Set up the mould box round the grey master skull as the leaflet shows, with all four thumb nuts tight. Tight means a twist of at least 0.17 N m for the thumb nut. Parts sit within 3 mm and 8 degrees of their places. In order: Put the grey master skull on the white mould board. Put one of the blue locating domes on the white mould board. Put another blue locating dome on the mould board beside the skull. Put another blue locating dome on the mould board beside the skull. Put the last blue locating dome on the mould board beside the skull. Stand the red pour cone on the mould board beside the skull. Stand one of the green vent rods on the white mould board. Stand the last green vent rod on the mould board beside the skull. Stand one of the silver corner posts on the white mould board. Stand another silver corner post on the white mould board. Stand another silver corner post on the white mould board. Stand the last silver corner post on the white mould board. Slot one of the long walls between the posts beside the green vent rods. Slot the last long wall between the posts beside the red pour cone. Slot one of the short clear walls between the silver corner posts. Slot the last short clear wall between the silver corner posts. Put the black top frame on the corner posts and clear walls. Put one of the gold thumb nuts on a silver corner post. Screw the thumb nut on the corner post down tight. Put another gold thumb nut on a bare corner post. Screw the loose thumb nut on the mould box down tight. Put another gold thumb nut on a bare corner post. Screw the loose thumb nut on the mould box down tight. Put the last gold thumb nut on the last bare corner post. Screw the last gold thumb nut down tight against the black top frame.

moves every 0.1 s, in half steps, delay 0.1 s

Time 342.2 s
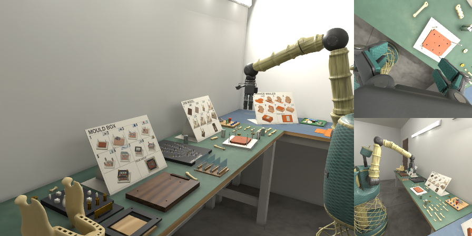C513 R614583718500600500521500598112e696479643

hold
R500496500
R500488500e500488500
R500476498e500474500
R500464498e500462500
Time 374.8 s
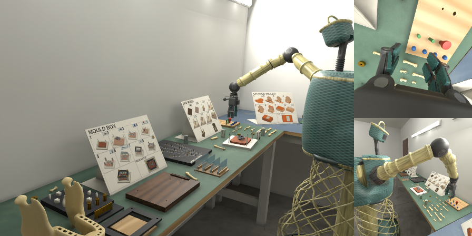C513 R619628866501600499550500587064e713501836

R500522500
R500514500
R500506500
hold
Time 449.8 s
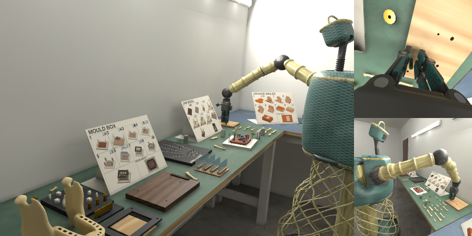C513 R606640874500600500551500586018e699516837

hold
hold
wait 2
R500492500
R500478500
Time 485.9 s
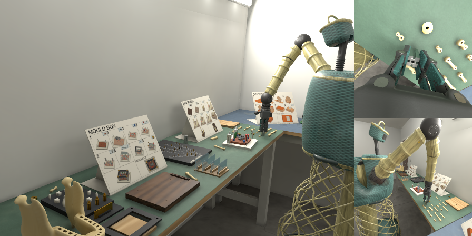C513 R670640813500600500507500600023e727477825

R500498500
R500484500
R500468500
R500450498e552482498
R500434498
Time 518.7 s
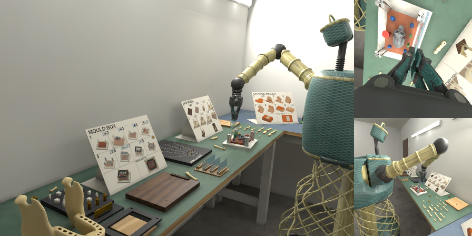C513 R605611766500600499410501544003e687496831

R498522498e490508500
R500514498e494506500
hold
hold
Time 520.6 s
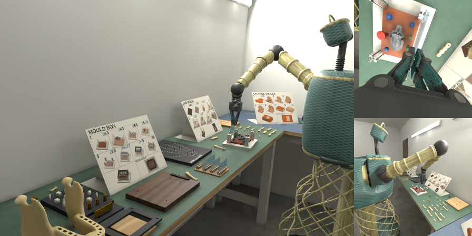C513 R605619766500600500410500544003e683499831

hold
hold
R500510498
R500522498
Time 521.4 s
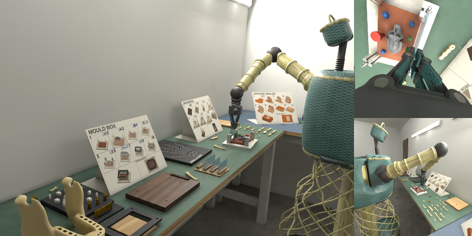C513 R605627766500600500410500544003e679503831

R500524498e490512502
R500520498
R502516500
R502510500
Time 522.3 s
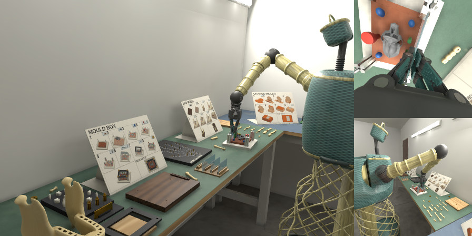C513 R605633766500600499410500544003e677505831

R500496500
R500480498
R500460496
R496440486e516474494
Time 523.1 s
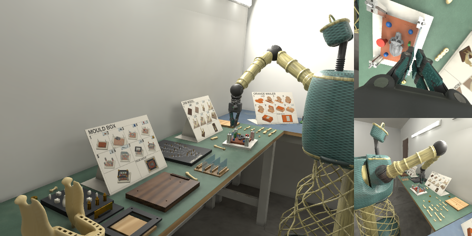C513 R601619756500600500410500544008e673497823

R459498396500502500500e424492430
R459500398498502500500e426496428
R459500400498502500500e430500428
R457500396498502500500e434502426
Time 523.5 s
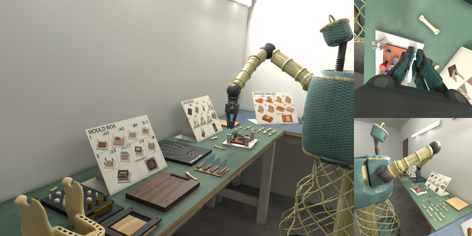C513 R591618734500600500411500546008e656496807

R457500396498504500500e438506424
R459500398e442506422
R459500398500502502500e444508420
R459500398500502502500e446512420
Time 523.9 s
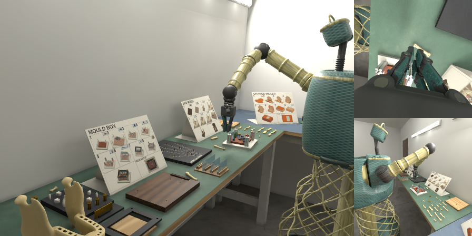C513 R583618714501600500412501547008e646497794

R459500398500504502500e450514420
R459500400e454516420
R459500398498502500500
R459500400498502500500
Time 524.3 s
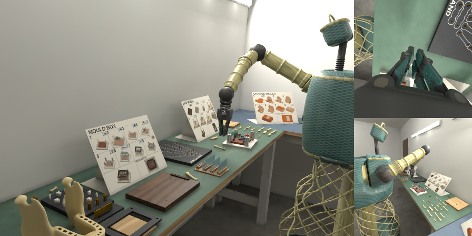C513 R574618692500600501413500549008e634500776

R459500402e465522418
R461500406500502502500e468526422
R465500412500504502500e472526426
R468502420
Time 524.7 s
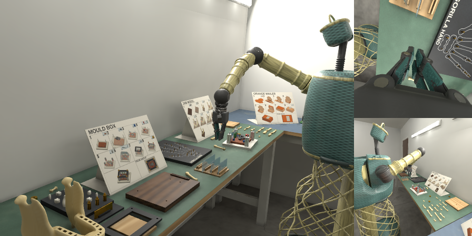C513 R565618671501600501414500551008e626505757

R470506426
R474508434498502502500
R476512442e484528450
R480516452e486530458
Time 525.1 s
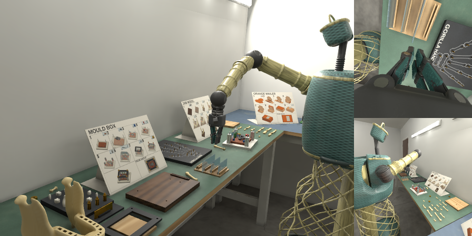C513 R557619652500600500415500552008e620512739

R484520460e488526462
R488522470e490524470
R492524480
R496522490
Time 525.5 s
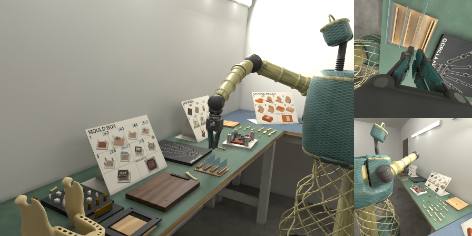C513 R554623645500600500415500552008e618517733

R498516498
R500510500
hold
hold
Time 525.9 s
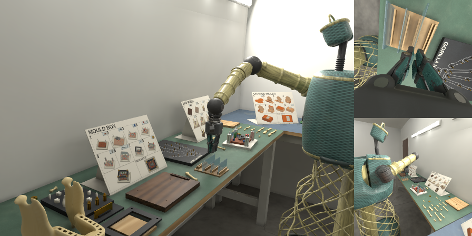C513 R553627644500600500415500552008e617519732

hold
hold
R502512500500500500508
R502526500
R502534498
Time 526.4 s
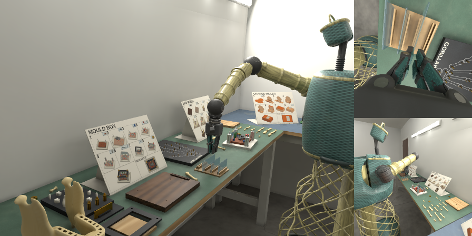C513 R554629644500600500415500552015e617519731

R502532498
R502526500
R500522500
R500518500e496514500
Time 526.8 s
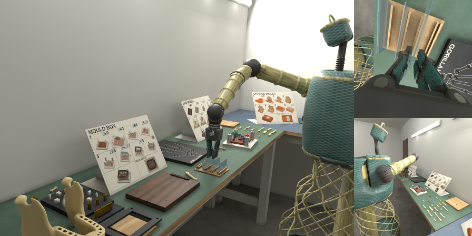C513 R554635644500600500415500552016e616523730

R502514500e496512502
Re498506502
R500500500
hold
hold
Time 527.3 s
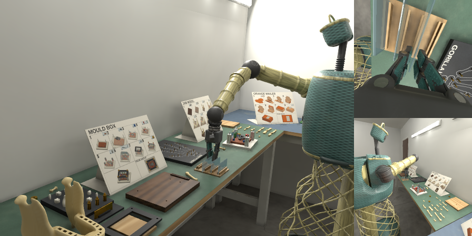C513 R554638644500600500415500552016e616525730

R500500500500500500484
hold
hold
hold
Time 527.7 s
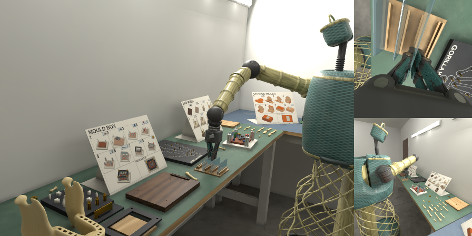C513 R554638644500600500415500552003e616525730

R500496500
R500484500
R502468500
R502450500
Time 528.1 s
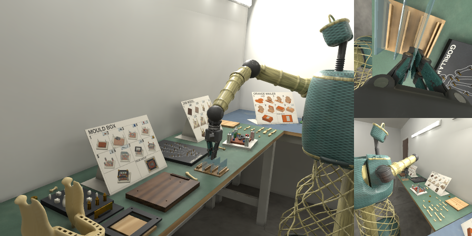C513 R554634644500600500415500552003e616523731

R500436500e510468510
R502420504e514458516
R508412514e518450524
R526420538e524442548
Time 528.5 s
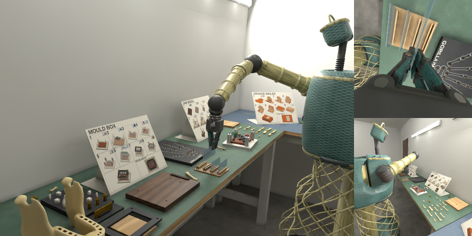C513 R555618645499600500415500552003e620513734

R544436564e530438570
R557460582500498498500e533444584
R563478590e535454590
R563492592500498498500e535462588
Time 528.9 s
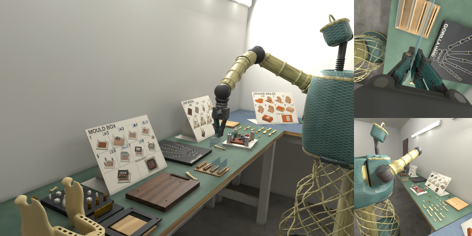C513 R566608661499600499414500552003e627500751

R563498592502498498500e537468586
R563500594502498498500e541472586
R565500594500498498500e545474584
R565500592500498498500e547474584
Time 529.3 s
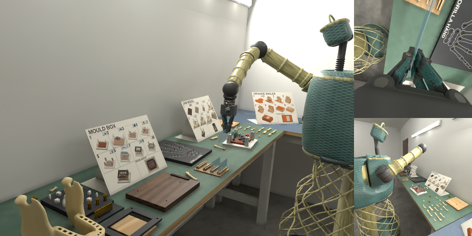C513 R578608678499600500414499550003e634495766

R565502594502496498500e549478582
R563502594e553480582
R563502592500498498500e556484580
R563500594e561486582
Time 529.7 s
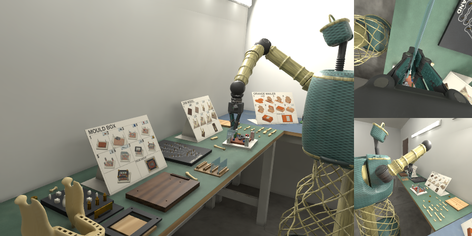C513 R594608701500600500413500548003e648488788

R565500592502498498500e562490580
R565500592502496498500e568492580
R563500592e572494578
R563500592500498500500e578496578
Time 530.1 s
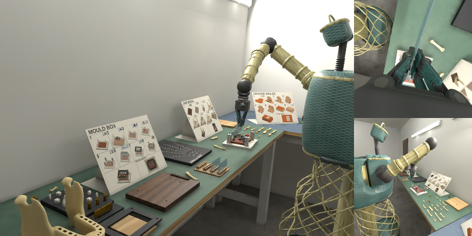C513 R606608718500600500412500547003e659487802

R563500592500498500500e582500575
R561500588502498498500e580506572
R557500582502498498500e578508566
R550502574e576510560
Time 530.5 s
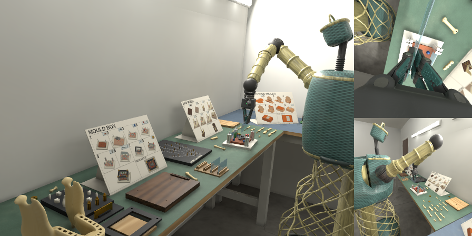C513 R621608739500600499411500545003e682487822

R546502568e572512552
R542508562502498498500e564516546
R536512556e556518540
R528520544e542518532
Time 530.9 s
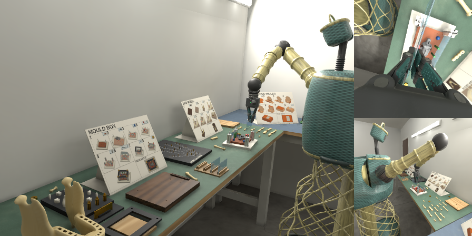C513 R630609752500600499410500544003e693490831

R522526534e526518524
R512530518
R504532506
R500526500
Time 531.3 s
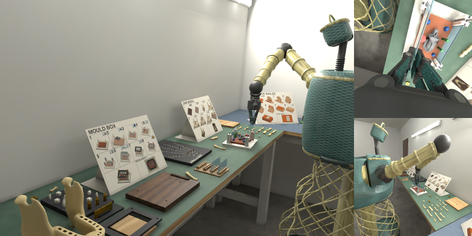C513 R634616758501600500410501544003e698494836

R500518498
R502510498
R502502500500500502500
hold
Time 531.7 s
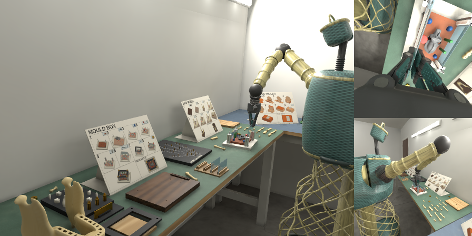C513 R634618758501600500410500544003e697495836

hold
R498500498
hold
hold
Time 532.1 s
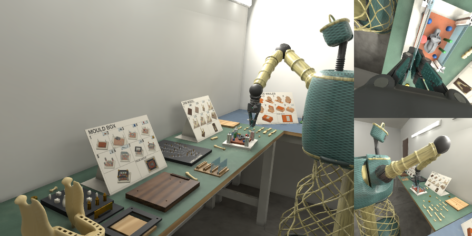C513 R634618758500600500410500544003e697495836

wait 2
R500502498
R500504496
R500506498
R500508500
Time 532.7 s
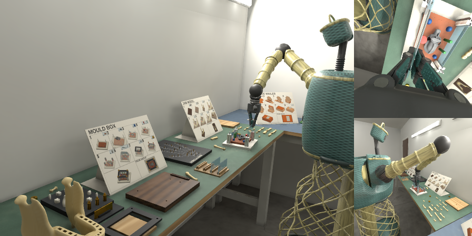C513 R634619757500600500410500544003e696495836

R500510500
R500510498
R500508498e494510504
R500508500
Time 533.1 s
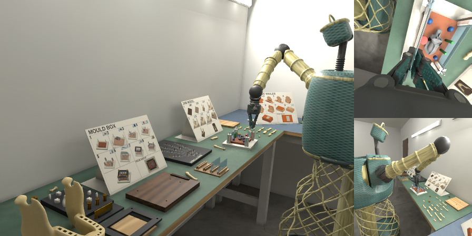C513 R634621757500600500410500544003e695496836

hold
hold
hold
R500510498
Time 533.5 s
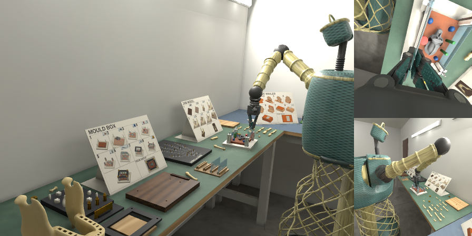C513 R634622758500600500410500544003e694497836

R500522498
R500532498
R498534500
R500532500
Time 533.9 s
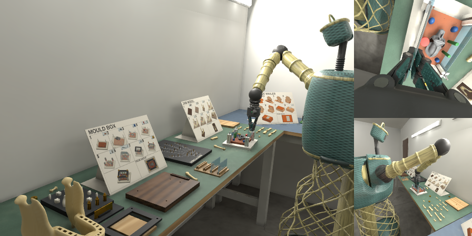C513 R634627757500600500410500544003e690499835

R500528498e484520502
R500524498
R500520498
R500516498
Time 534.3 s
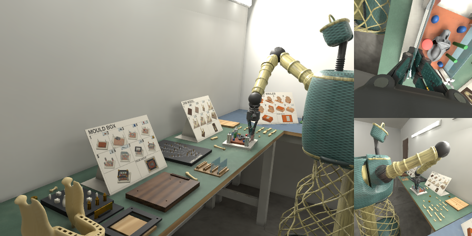C513 R634634758500600500410500544003e687503835

R500512498
hold
hold
hold
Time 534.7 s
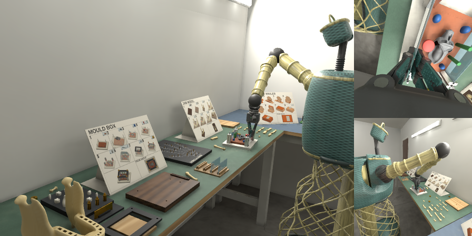C513 R634635757500600500410500544003e686503835

R500500498
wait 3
R500500498500500500514
R500500498500500500503
R500492498
R500474500
R498454500
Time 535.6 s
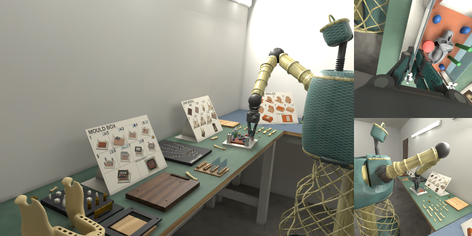C513 R634634757500600500410500544008e688502835

R498432496e536468498
R488428478e518466488
R470446446e470468464
R451470418500500498500e426472440
